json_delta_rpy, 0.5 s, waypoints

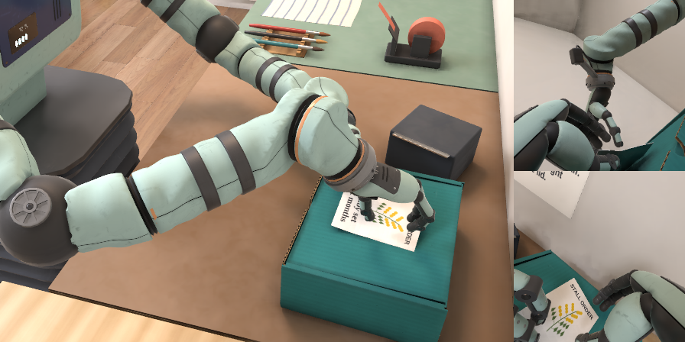R 670 -127 126, 5 26 -96, 100 5 6, 40, tips 12 13 105, 17 65 106, 4 66 105. L 614 -77 124, 41 -76 -50, -24 44 -87, 17, tips 13 -22 104, 18 -51 105, 3 -52 104. Base. Camera 657 -693 642, -22 74 -63, 96 28 0

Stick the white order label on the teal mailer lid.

{"right": {"position": {"x": 0.4, "y": 7.2, "z": -9.8}, "rotation": {"roll": 0.0, "pitch": 0.0, "yaw": -0.1}, "thumb": {"thumb_x": -0.2, "thumb_y": 0.5, "thumb_z": 0.0}, "index": {"index_x": -0.1, "index_y": -0.1, "index_z": 0.0}, "middle": {"middle_x": 0.0, "middle_y": 0.1, "middle_z": 0.0}}, "left": {"grip": 0.27, "thumb": {"thumb_x": 0.0, "thumb_y": 1.6, "thumb_z": 0.0}, "index": {"index_x": 0.2, "index_y": -3.0, "index_z": -0.3}, "middle": {"middle_x": 0.0, "middle_y": -1.2, "middle_z": 1.0}}, "base": {"forward": 0.1, "left": 0.2, "turn_left": 0.0}}
